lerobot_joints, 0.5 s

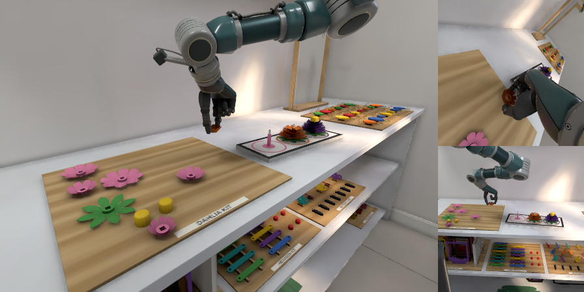R joints 37 55 -65 108 27 -103 129, 447 -307 104, 1 0 -100, 18 -98 0, 22, tips 15 21 124, 15 73 125, 6 44 70, -10 40 63, -21 39 57. Torso joints 811. Base. Camera 100 158 261, 54 -77 -35, -82 -57 -2
{"j1.pos": 37.1, "j2.pos": 54.8, "j3.pos": -65.2, "j4.pos": 108.2, "j5.pos": 27.3, "j6.pos": -103.1, "j7.pos": 129.0, "grip.pos": 23, "thumb_x.pos": 14.8, "thumb_y.pos": 21.2, "thumb_z.pos": 124.1, "index_x.pos": 15.0, "index_y.pos": 73.0, "index_z.pos": 125.3, "middle_x.pos": 6.3, "middle_y.pos": 43.6, "middle_z.pos": 70.1, "ring_x.pos": -9.6, "ring_y.pos": 40.4, "ring_z.pos": 62.8, "little_x.pos": -21.3, "little_y.pos": 39.4, "little_z.pos": 56.7, "t1.pos": 810.8, "forward.pos": 0.0, "left.pos": 0.0, "turn_left.pos": 0.0}

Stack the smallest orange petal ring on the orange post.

{"j1.pos": 30.2, "j2.pos": 73.5, "j3.pos": -65.3, "j4.pos": 113.6, "j5.pos": 27.6, "j6.pos": -85.6, "j7.pos": 125.9, "grip.pos": 8, "thumb_x.pos": 15.0, "thumb_y.pos": 24.1, "thumb_z.pos": 123.7, "index_x.pos": 15.3, "index_y.pos": 70.3, "index_z.pos": 124.5, "middle_x.pos": 6.3, "middle_y.pos": 43.6, "middle_z.pos": 70.7, "ring_x.pos": -9.6, "ring_y.pos": 40.5, "ring_z.pos": 62.7, "little_x.pos": -20.9, "little_y.pos": 39.5, "little_z.pos": 57.1, "t1.pos": 810.2, "forward.pos": 0.0, "left.pos": 0.0, "turn_left.pos": 0.0}
